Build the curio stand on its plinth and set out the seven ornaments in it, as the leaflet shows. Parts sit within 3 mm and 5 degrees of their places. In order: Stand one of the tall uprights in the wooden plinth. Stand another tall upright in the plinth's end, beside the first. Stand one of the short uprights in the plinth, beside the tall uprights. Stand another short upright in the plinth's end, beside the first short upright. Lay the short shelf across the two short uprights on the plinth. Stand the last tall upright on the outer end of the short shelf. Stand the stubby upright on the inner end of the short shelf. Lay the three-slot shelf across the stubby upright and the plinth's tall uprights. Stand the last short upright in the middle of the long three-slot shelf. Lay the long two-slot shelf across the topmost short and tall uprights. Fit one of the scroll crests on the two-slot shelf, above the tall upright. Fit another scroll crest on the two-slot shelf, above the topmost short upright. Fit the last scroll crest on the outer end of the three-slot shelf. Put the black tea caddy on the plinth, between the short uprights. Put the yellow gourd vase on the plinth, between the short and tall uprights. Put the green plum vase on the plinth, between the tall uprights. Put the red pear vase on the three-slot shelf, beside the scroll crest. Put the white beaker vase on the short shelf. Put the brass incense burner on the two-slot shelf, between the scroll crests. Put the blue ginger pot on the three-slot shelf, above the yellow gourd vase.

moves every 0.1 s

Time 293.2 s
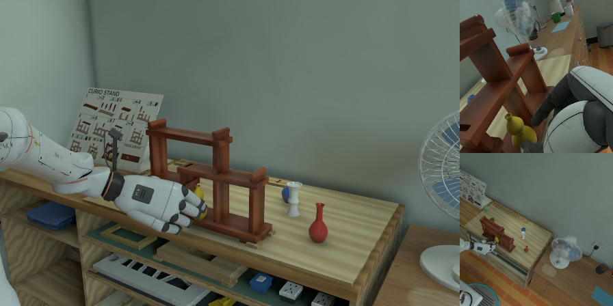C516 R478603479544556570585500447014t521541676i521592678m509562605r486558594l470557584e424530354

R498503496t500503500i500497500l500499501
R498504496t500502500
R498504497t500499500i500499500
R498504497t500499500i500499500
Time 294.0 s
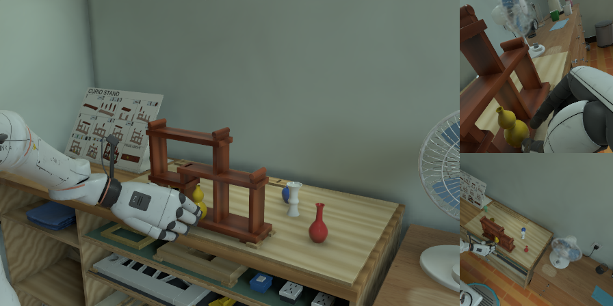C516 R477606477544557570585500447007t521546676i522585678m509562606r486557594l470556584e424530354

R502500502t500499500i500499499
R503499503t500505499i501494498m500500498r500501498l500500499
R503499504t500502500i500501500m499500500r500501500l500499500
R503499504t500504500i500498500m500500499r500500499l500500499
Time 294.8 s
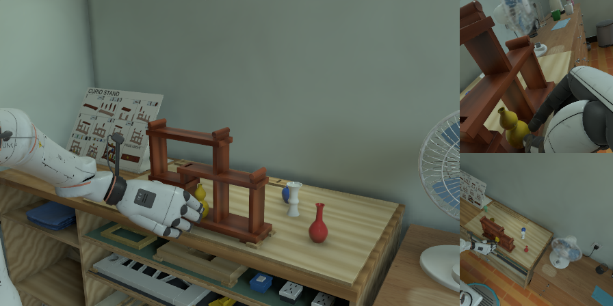C516 R479606480544557570585500447000t522553675i523579676m509562601r486557589l470556580e423530357

R504500503t500501500m500500496r500501496l500501497
R503500504t500498501i499503501m500500496l500501497
R503500504r500502498
R503499503t500494502i499507502m500499508r500499507l500498507
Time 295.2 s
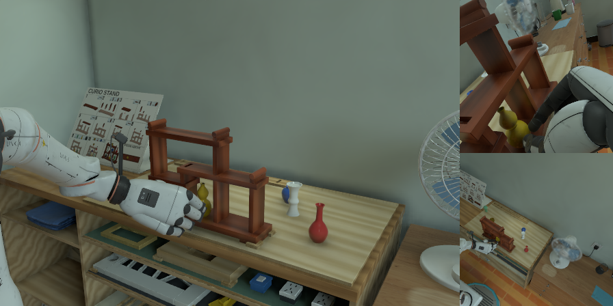C516 R480606482544557570585500447000t522552676i523580677m509563596r486558585l470557577e423530359

R500499499t499496501
Rl500499506
Rt500499500m500501503r500500503
hold
Rm500500501
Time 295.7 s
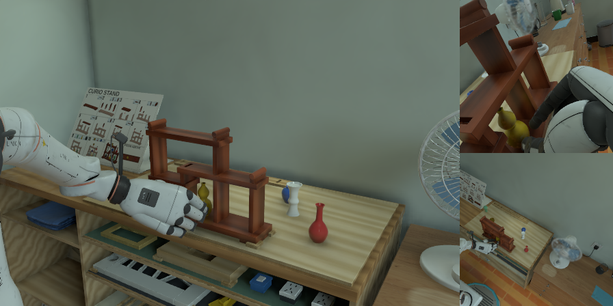C516 R480606482544557570585500447004t521548677i522585678m509562606r486557594l470556584e423530359

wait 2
R501500500
R502499500
R503499500
R503499500
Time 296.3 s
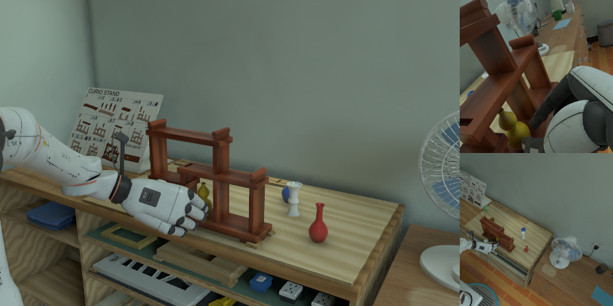C516 R481606482544557570585500447004t521548677i522585678m509562606r486557594l470556584e423530359

R502499501
R502499501
R502499501
R502499501
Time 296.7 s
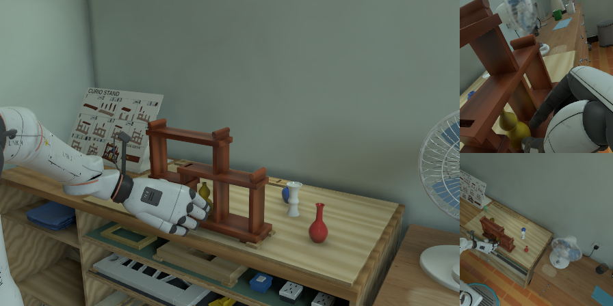C516 R482606483544557570585500447005t521548677i522585678m509562606r486557594l470556584e423530360

R501499501
hold
hold
R498499496
R496499493
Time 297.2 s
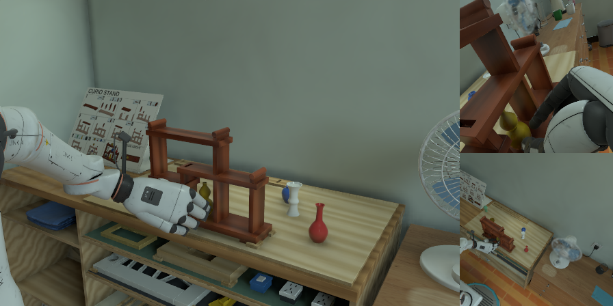C516 R481606483544557570585500447004t521548677i522585678m509562606r486557594l470556584e423530359

R492499488
R489499485
R485498485
R482498489499500501500
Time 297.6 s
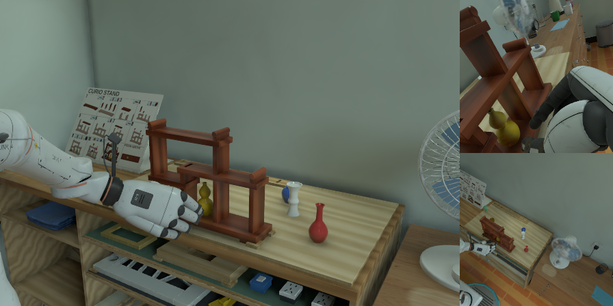C516 R477605477544556570585500447004t521548677i522585678m509562606r486557594l470556584e424530354

R478499498
R476499507
R475499514
R475499516
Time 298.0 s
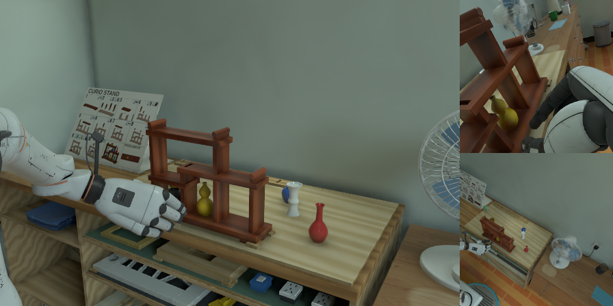C516 R466605479544557569585500447005t521548677i522585678m509562606r486557594l470556584e424530357

R475500516
R476500515
R479499513
R483498510
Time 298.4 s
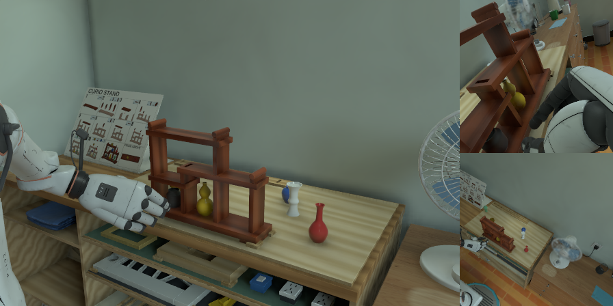C516 R456605485544558569585500447004t521548677i522585678m509562606r486557594l470556584e422530365

R488498507
R493499504
R497499502
hold
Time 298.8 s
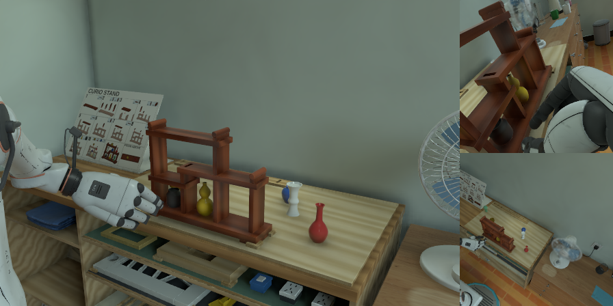C516 R452605488544558569585500447004t521548677i522585678m509562606r486557594l470556584e421530368

hold
hold
Rt506502500i499504501m500500501
Rt539519495i498535502m499501520r500499507l500500502
Rt564543477i504580489m496543565r498510545l499501523
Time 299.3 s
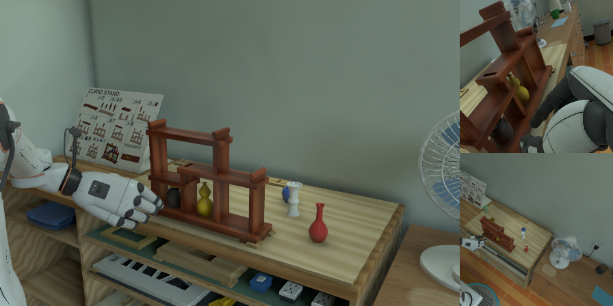C516 R452605488543558569585500447005t534552677i521595680m509561611r486556596l470556585e421530367

Rt562565455i511599468m493617561r491567575l490531557
Rt527573441i510576461m495642518r490631547l474592551
Rt494559450i512538471m502603478r492628501l474612512
Rt489531472l481578483
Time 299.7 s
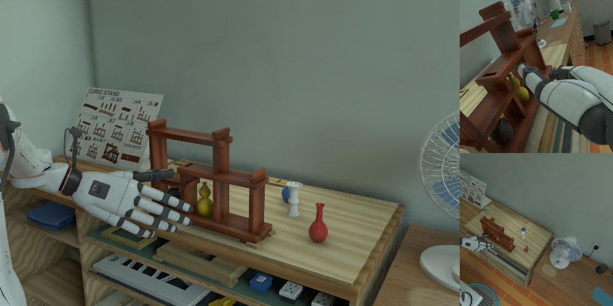C516 R452604488543557569585500447044t593634615i532698644m503702660r476676662l446641645e421530367

Rt493508494i503498502m503508494l496522487
Rt500488509i492468527m500469519r500491506l498501498
Rt491469519i487420541m499401521r503431524l502476514
Rt475451516i489387530m501363473r508374493l516420511
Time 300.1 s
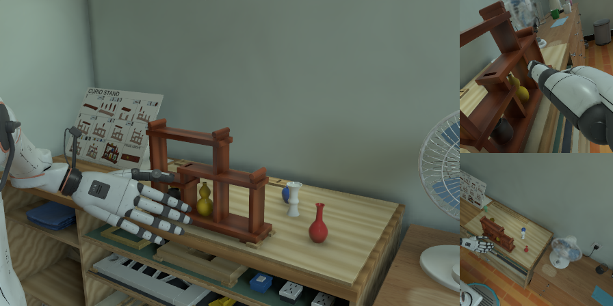C516 R452605488543558570585500447014t583631619i528666669m505667676r477674662l442660634e421530367

Rt456441501i497404508m503394434r509384445l526395470
Rt459451490i501447495m503455437r506437426l520423441
Ri501482496r502485453l513474447
Rt488490493i500495499r501498484
